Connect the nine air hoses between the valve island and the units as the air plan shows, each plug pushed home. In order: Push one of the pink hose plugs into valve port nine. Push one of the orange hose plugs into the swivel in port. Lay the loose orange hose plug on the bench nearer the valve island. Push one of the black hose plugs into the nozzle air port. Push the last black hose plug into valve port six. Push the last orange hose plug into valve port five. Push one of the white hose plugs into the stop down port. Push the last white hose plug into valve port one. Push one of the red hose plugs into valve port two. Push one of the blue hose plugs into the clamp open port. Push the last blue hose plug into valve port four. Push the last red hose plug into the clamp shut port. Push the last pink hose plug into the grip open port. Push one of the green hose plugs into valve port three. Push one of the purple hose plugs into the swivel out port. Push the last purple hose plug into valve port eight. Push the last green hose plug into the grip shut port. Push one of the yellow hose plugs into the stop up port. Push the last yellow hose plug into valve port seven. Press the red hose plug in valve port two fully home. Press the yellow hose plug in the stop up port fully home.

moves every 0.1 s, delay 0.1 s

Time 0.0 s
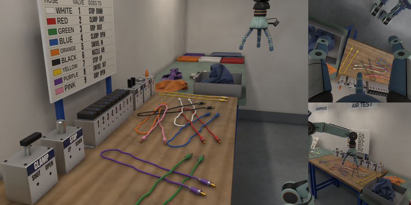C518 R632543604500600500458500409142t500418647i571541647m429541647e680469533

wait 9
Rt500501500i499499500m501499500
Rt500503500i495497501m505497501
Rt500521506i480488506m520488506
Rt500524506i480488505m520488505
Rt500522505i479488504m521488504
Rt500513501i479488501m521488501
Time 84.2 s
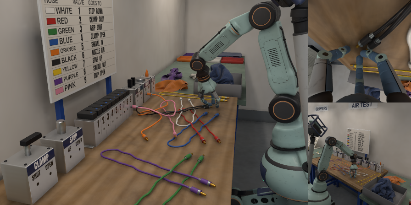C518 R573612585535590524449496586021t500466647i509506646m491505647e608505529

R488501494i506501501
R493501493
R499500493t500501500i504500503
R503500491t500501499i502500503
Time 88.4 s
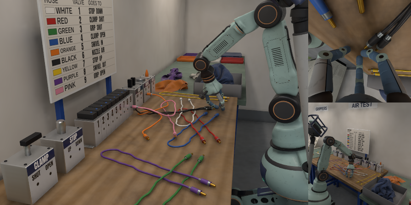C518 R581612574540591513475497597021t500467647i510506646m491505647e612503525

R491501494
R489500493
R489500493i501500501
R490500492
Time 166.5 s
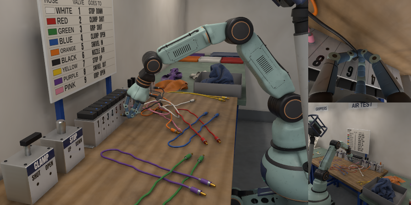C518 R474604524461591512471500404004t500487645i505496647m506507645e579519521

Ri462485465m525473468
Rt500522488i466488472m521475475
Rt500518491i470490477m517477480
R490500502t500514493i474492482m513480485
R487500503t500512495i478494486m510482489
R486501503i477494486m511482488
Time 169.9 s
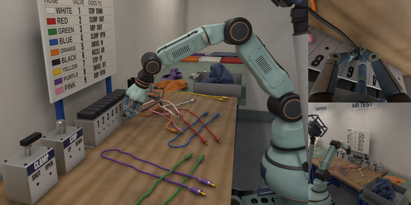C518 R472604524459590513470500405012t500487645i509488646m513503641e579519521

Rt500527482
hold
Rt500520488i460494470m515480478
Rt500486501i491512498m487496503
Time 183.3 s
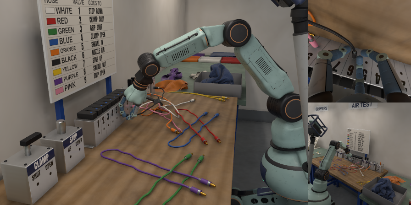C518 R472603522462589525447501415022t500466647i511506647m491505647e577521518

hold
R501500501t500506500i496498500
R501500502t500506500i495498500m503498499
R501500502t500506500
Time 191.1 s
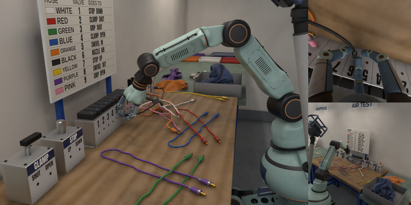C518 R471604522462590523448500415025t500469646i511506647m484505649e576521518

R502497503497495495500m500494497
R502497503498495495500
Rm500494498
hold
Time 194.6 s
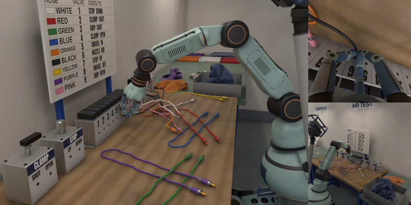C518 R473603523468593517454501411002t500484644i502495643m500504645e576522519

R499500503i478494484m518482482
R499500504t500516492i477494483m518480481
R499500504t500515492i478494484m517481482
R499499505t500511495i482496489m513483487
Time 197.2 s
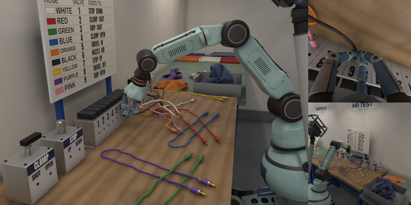C518 R473603523468593517454500411005t500484645i504497645m503509646e576521520

Rt500512494i481495487m514481485
Rt500507497i486498493m509484491
Rt500504499i490500496m505486494
Rt500502500i493501498m502488496
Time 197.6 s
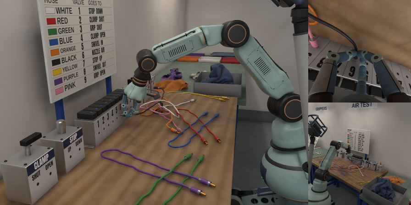C518 R473603523468593517454500411004t500484645i504497645m504509646e576521520

hold
Rt500503499i492501497m503487495
hold
Ri491500497
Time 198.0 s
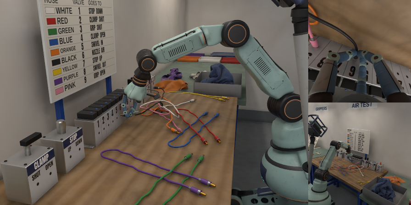C518 R473603524468593517454500411005t500484646i504497645m503509647e576521520

hold
hold
Rm504487495
Rt500504498
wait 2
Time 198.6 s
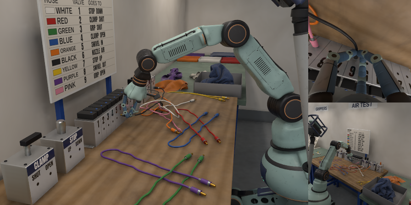C518 R473603524468593517454500411005t500484646i504497646m503509647e576521520

hold
hold
hold
hold
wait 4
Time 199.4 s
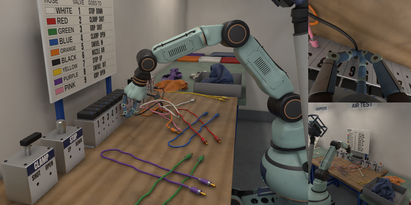C518 R473603524468593517454500411005t500484646i504497646m503509647e576521520

hold
hold
hold
hold
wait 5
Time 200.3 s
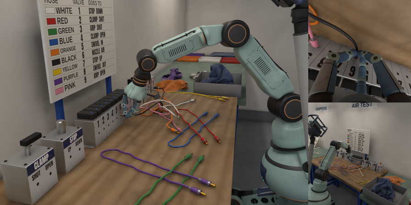C518 R473603524468593517454500411004t500484646i504497646m502509647e576521520

hold
hold
hold
hold
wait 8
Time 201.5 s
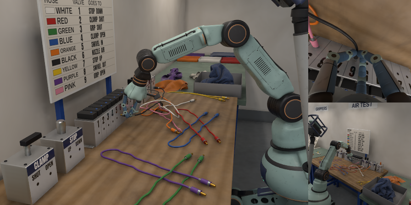C518 R473603524468593517454500411004t500484646i504498646m502509647e576521520

hold
hold
hold
hold
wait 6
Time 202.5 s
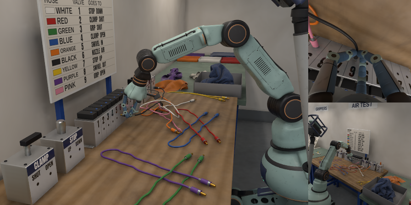C518 R473603524468593517454500411004t500484646i504497646m502509647e576521520

hold
hold
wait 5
R496501503
R493501504
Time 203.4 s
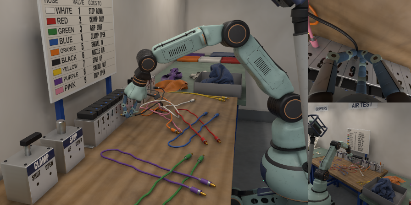C518 R473603524468593517454500411004t500484646i504497646m502509647e576521520

R491502504
R490502505
R489502505
R489503505
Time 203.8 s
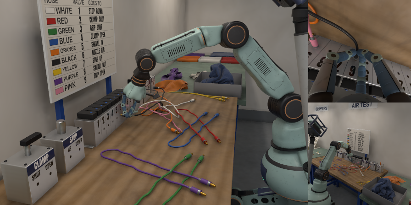C518 R472602524469593517454501411006t500482646i507497647m502507647e575522520

hold
hold
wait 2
R492505505
R490506506
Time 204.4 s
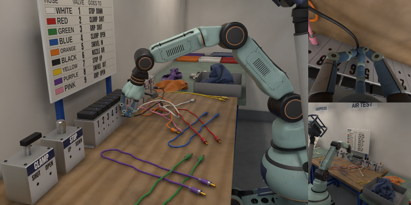C518 R471602524469593517454501411007t500484645i513496649m503503645e574523520

R490506506
R491507506
hold
R492507506
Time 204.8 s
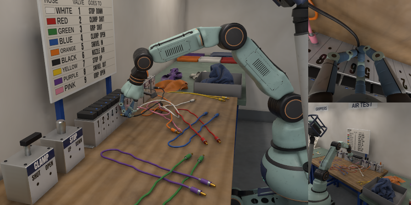C518 R470602524469594517454500411010t500485645i517495649m506502644e573524520

hold
hold
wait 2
R491508506
R490508506
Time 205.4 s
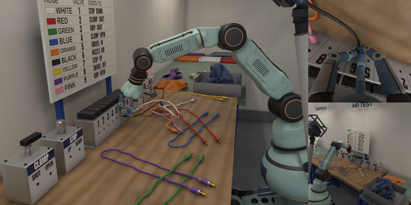C518 R470602524469594517454500411010t500485645i517496649m506501643e573524520

R489508507
hold
Ri475502492m499496500
R491509507
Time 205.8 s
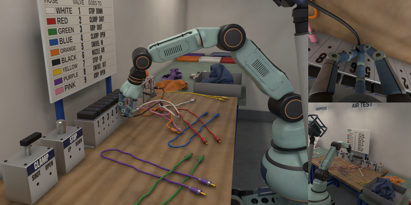C518 R469601524469594517454500411013t500485645i520495649m508499642e572525520

hold
hold
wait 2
R490509507
hold
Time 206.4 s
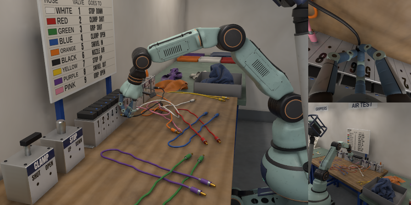C518 R469601524469594516454500411013t500486645i520495649m508499642e572525520

R489509507
R489509508
R489510508
hold
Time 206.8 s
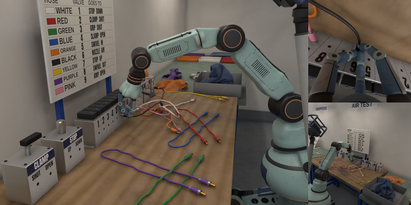C518 R468601524470594516454500411015t500486645i523495649m509498641e571526520

hold
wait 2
R490510508
R489510508
R488510508
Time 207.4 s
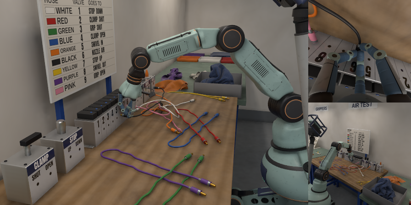C518 R468601524470594516454500411015t500487645i524495650m509497641e571526520

hold
hold
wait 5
R494508506
R499506505
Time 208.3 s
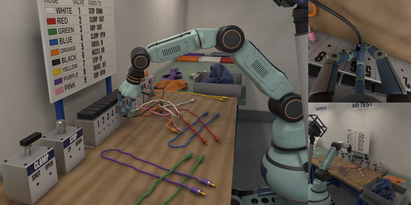C518 R468601524470594516454500411016t500487645i524495650m509497641e571526520

R503505503t500501500
R503503502
R501503501
R499503502
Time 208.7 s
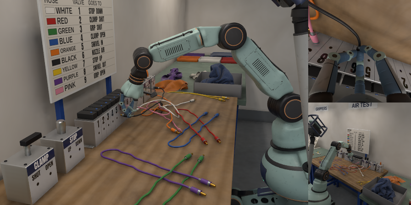C518 R470601524469593517454500411010t500486645i517499650m507497642e574523520

hold
R499501500500500500500t500502499
hold
R499501501
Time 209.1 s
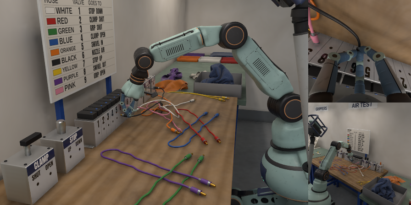C518 R471601524469593517454500411007t500486645i515499650m505497643e574523520

hold
Rm502499499
Rt500501500i482499493m500499500
Rt500499500i483500494m499500501
Rt500488501i497508498m491505501
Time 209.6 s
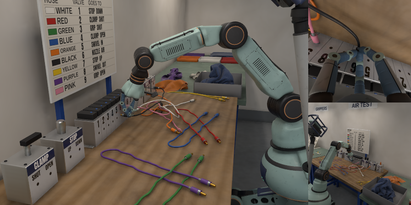C518 R471601524468593517454500411007t500485646i515499650m505497643e575523520

Rt500483501
Rt500484501i498505498m491506502
Ri498501498m491506503
Rt500496500m487509505
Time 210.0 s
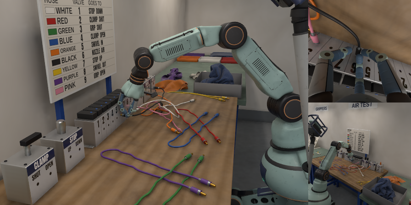C518 R470601524468593517454500411017t500468647i511506648m496502645e574523520

Rm486510505
Rm484510506
Rm484509505
Rm485506504
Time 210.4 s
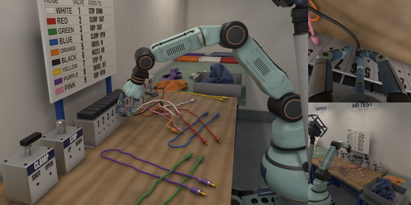C518 R471601524468593517454500411023t500466647i510506647m490508648e575522520

Rm488503503
Rm491500502
Rm493498501
Rm496496500
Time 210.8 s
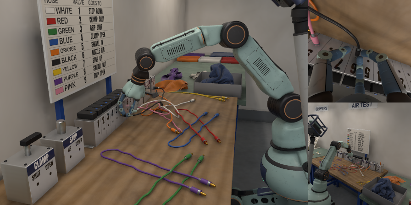C518 R471601524467593517454500411023t500466647i510506647m489507648e575522520

Rm497495499
Rm498496499
R502500499
R508501496m496500501
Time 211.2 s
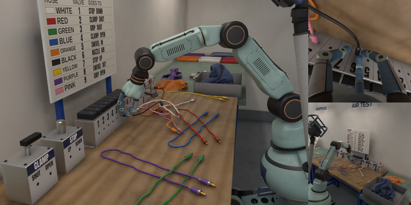C518 R471601524468593517454500411020t500466647i510506647m491502646e575522520

R509502494500497500500m498503502
R506503496501492502500m501503501
R503505497501489503500m502502500
R502506498501489503500m503501499
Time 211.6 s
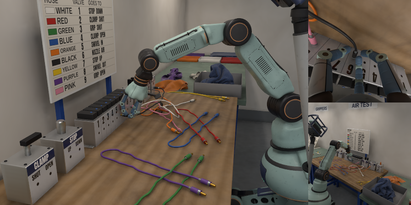C518 R474602522465592515461500408022t500466647i510506647m489504647e578520520

R501504499501492503500
hold
R500500500500499500500
R500500500
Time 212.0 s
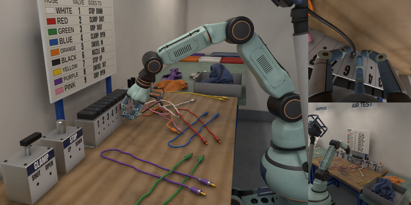C518 R474603522460591513470500404021t500466647i510506647m491505646e580518520

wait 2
R501501499t500505500i496497500m504498500
R502502499
R502501500t500505500i496497500m504498500
R501500502t500505500i496497500m503498500
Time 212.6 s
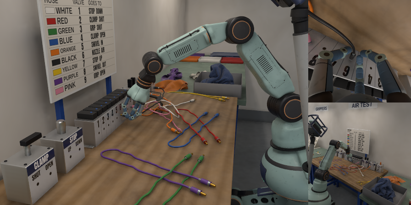C518 R474604521461591513470500404014t500471647i508504647m494504647e580518520

R501500503t500505500i496498499
R501500503t500505500
R501500502t500505500
R501500502t500505500i493497499m506497499
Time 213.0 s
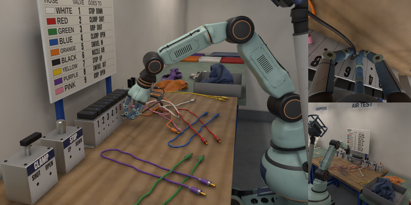C518 R475604522461591513471500404009t500476647i507503648m494503648e581518521

Rt500505500
R500500501t500506499m506497498
Rt500507499
Rt500507499
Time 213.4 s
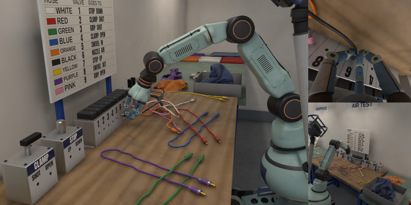C518 R475604523461591512471500404006t500480647i506502650m494503649e581517521

Rt500504499
Rt500509496i484492490m516491491
Rt500520489i471485477m528483478
Rt500529481i461480462m538477462
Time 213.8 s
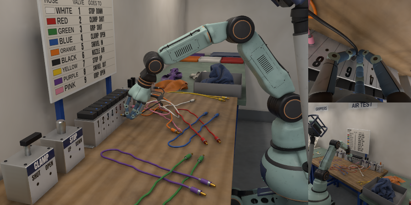C518 R475604523461591513471500404003t500483647i506500649m495503649e581517521

Rt500531479i459480457m540477457
Ri460480458m539478458
hold
hold
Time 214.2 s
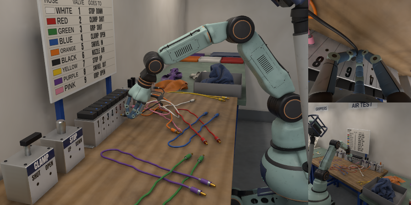C518 R475604523461591512471500404001t500484646i505499648m496501648e581517521

R492500502
R486500504
R482500506m538478459
R480500507
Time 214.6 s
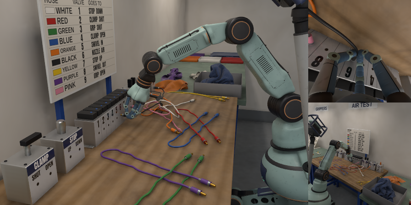C518 R474604523462592512470501404001t500484646i505499648m498503648e578520521

R478500507t500530481
R477500507i460481459
Rm531475463
R485500505
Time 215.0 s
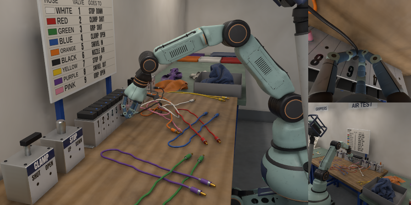C518 R471604524463592513469501405003t500484646i505498647m504506646e576521521

R491501503
R496501501
R496501502i461482461
R495500502m525470465
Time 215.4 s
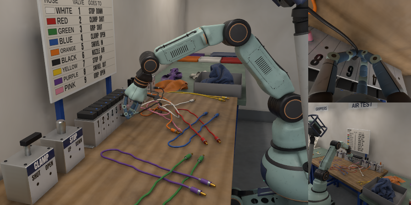C518 R472604524462592513470500405007t500484646i504498647m510510644e578520521

hold
R494500503
Rt500514492i474490479m511478483
Rt500487498i506508501m485493502
Rt500490496
Rt500487497i506509500m485494502
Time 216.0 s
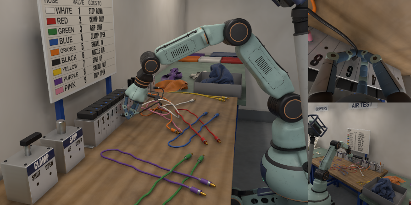C518 R472604523461591512470500405011t500478644i508498647m504509645e578520521

Rt500488502i500506499m492498501
Rt500493504m489497501
Rm486494501
Rt500501501m486492500
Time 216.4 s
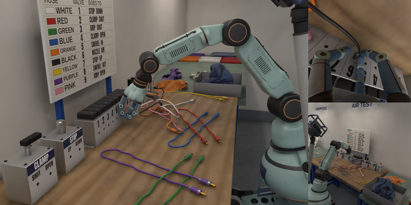C518 R471604524461591512470500404022t500465646i510506646m492507647e578520521

Rm489491500
Rm495491500
Rm501491500
Rm506491499
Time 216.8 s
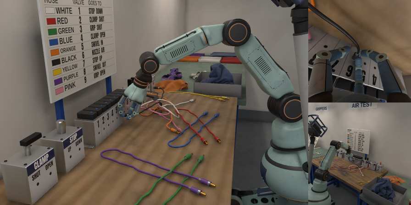C518 R471604524461591512471500404024t500466646i510506646m486504647e578520521

Rm508494499
Rm510495498
Rm512495496
Rm512495494
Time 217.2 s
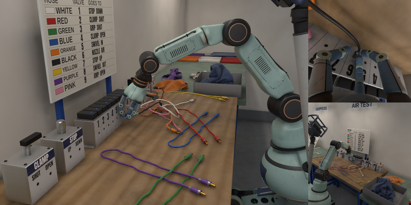C518 R470603524460591512471500404021t500466646i510506646m492505649e578520521

Rm508495494
R504495500500500500500m501497496
R508486499501499502500m494497498
R518478495506493507500m490497499
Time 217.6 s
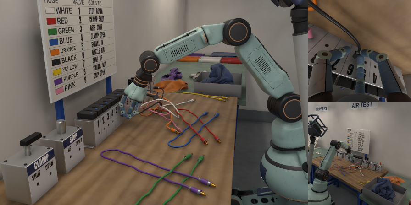C518 R472601524459590513471500404019t500466646i510506647m495503645e580518521

R528476490513486512500m493500501
R532480488517479515500t500500501m499502502
R531488490516475516500m503502502
R529495492513473514500m503502501
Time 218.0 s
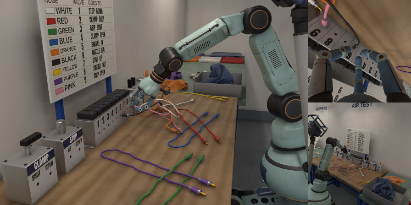C518 R484592520437576516497518402022t500466647i510506647m489504647e600507521

R529497492510470512500
R531500492508467510500
R533502492507463509500
R530503493506464507500
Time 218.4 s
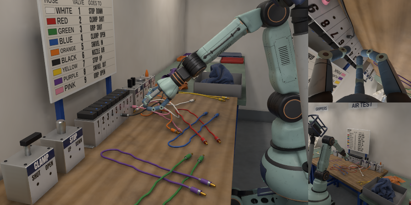C518 R496591516423563490539534415021t500466647i510506647m491505647e616502523

R528506494504466503500
R524506495503467498500
R522505496503467493500
R520506496505465488500
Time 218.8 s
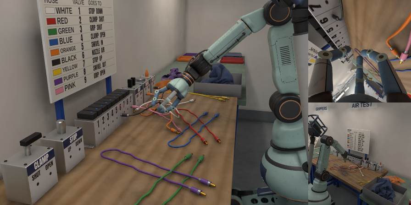C518 R508593512437565458575537446021t500466647i510506647m491505647e616502523

R519507496507464485500
R516508496510465482500
R514508496512465481500
R512510496512469481500
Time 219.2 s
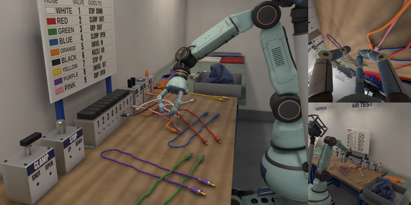C518 R518597510482583446598519497021t500466647i510506647m491505647e604506526

R510513495512474482500
R506513495508483487500
R503513496504491492500
R501509498501497496500
